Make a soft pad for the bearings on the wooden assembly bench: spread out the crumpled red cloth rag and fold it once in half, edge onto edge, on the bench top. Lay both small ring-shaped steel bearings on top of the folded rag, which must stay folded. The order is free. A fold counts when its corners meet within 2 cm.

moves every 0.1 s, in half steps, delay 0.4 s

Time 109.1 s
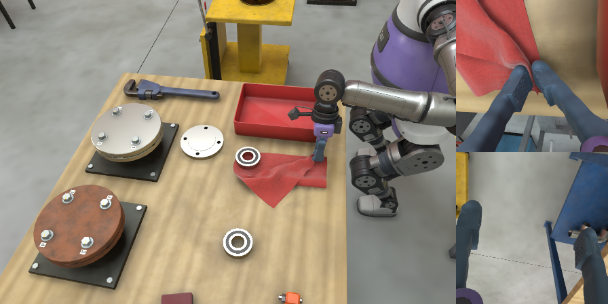C550 R563650559500600500480500402100e603608627 L548695407496597476517524596002e627645397

L488444502
L474434500501498502509
L450438502502492509500e445528515
L429450502504484517528e440524521
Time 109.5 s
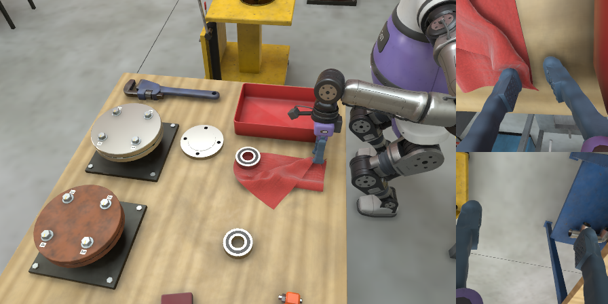C550 R563650559500600500480500402100e603608627 L548693407496597476517524596027e627645397

L412470503507474528500e444518523
L401488506509468536526
L399496506510464541500
L399498506510464544521
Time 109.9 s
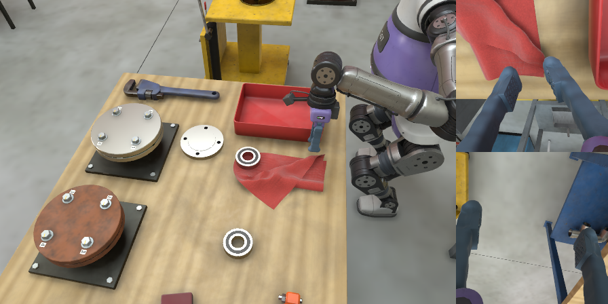C550 R563650559500600500480500402100e603608627 L542680408493597478514523596028e619650399

L404498507510466541500
L416498505509468536509
L436498504506476529500
L456500503504484520500
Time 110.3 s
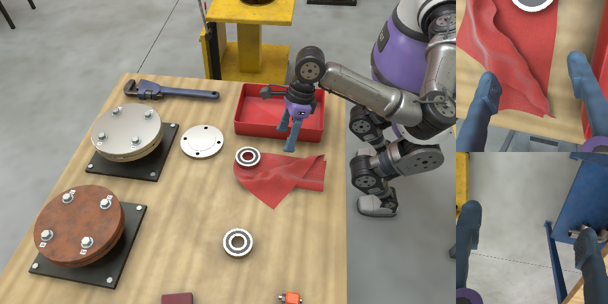C550 R563650559500600500480500402100e603608627 L522676409475595481486516598074e608654404

L479500499
hold
L500500500
hold
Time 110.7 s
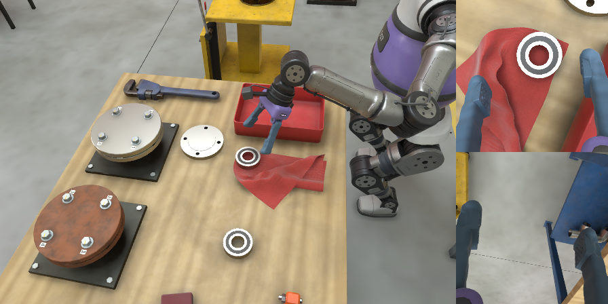C550 R563650559500600500480500402100e603608627 L503675410456587479462503592096e601657409

L500504500
L496518498
L493534498
L492550496
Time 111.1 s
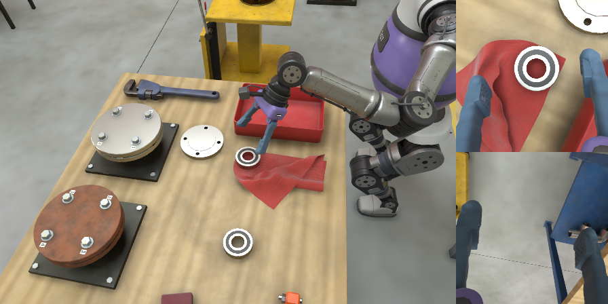C550 R563650559500600500480500402100e603608627 L501675410453585478459500591096e600658410

L491558495
L492554496
L493546498
L496536498
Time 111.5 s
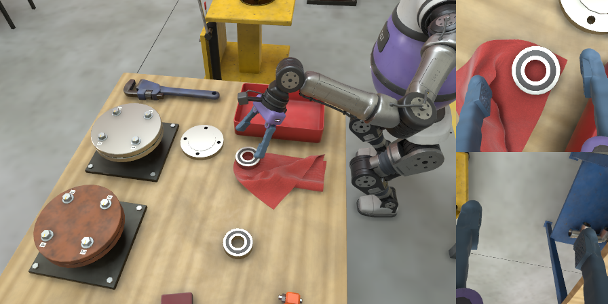C550 R563650559500600500480500402100e603608627 L500680410453585478459500591096e600659410

L497526500
L499514498
hold
L500500500
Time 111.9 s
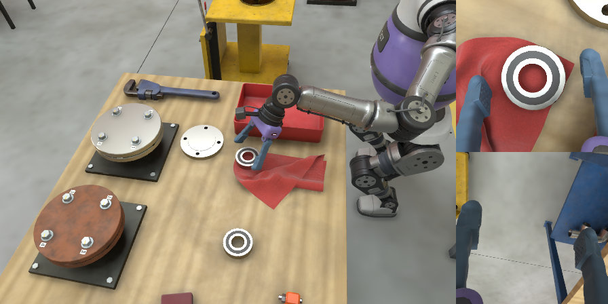C550 R563650559500600500480500402100e603608627 L498692409453585478459500591096e601662410

L500500500500498500460
L500500500500498500460
L500500500498500501460
L500500500498500501475
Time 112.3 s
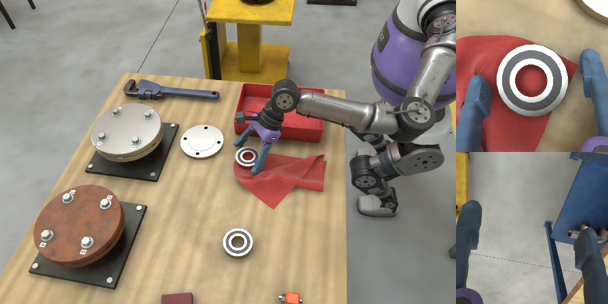C550 R563650559500600500480500402100e603608627 L498694409453585478459500591096e602663410

L500500500500500500500
hold
hold
hold
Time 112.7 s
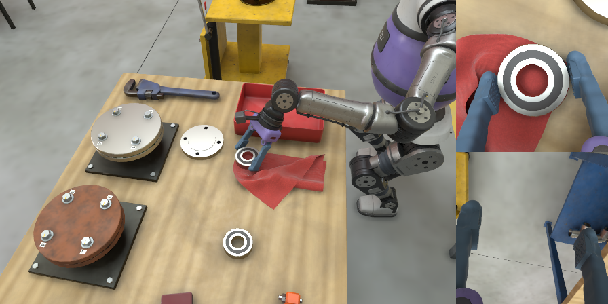C550 R563650559500600500480500402100e603608627 L498694409452585478458500591072e602663410

hold
L506482492
L513462481
L523442465501498502500
L534436453501494502500
L547450435500488500500
L554472421500482500500
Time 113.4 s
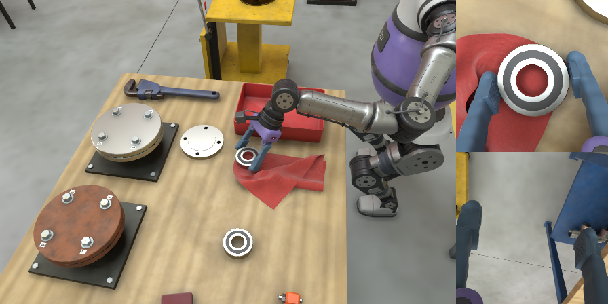C550 R562650559500600500480500402100e603608627 L498693408453585478458501591072e602662409

L559488412500478500500
L562496409500476500500
L562498409500476500500
L564498411499476498500
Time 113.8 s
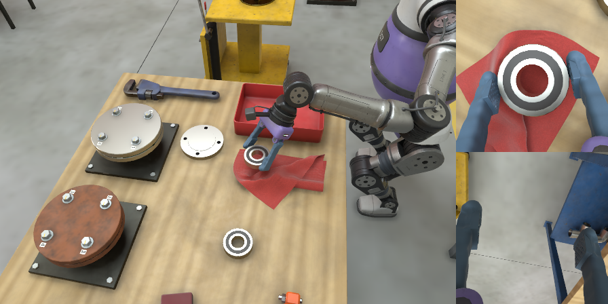C550 R563650559500600500480500402100e603608627 L505682398453585476454500589072e608657405

L564498411499476498500
L561502413500478500500
L549518431500484500500
L538536448500490500500
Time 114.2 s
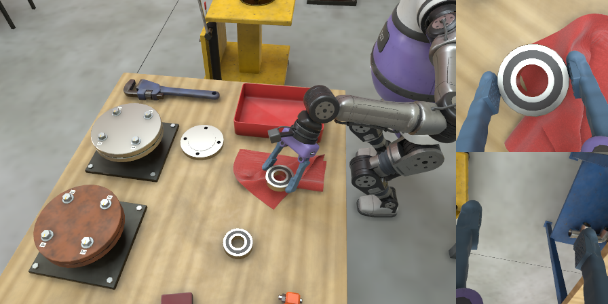C550 R563650559500600500480500402100e603608627 L519681378458585468439499579072e620650399

L525546464
L518546478500498500500
L508538491
L502524499500500500518
